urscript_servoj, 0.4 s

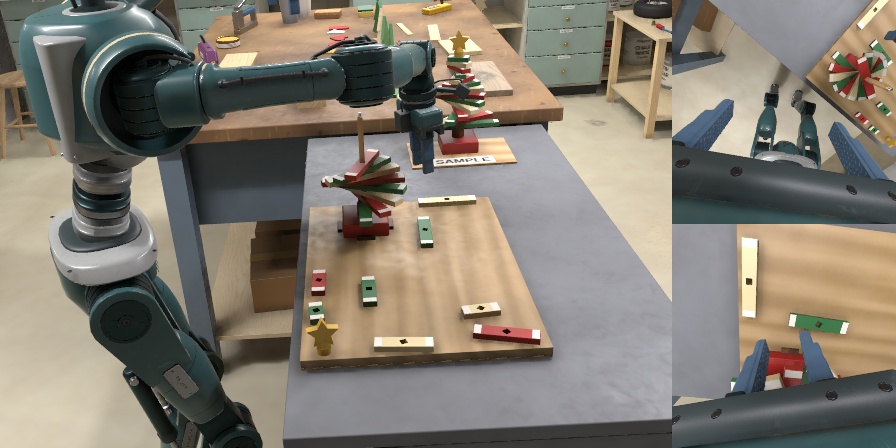R joints 94 29 -104 78 -87 76 55, 555 -159 145, 6 -1 -100, -12 -99 0, 36. L joints 114 30 -75 95 -65 113 -107, 402 112 430, 0 0 -100, 0 -100 0, 110. Torso joints 460. Base. Camera -139 -1273 708, 36 81 -47, 90 -44 -7
servoj([1.6404, 0.5099, -1.8202, 1.3637, -1.5180, 1.3349, 0.9672]) # right
rq_move(172) # right
servoj([1.9838, 0.5181, -1.3111, 1.6495, -1.1432, 1.9807, -1.8708]) # left
rq_move(0) # left
set_torso([0.460])
set_base([0.000, 0.000, 0.0000])

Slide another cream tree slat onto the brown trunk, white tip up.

servoj([1.4971, 0.2766, -1.8248, 0.9993, -1.4980, 1.2999, 1.1132]) # right
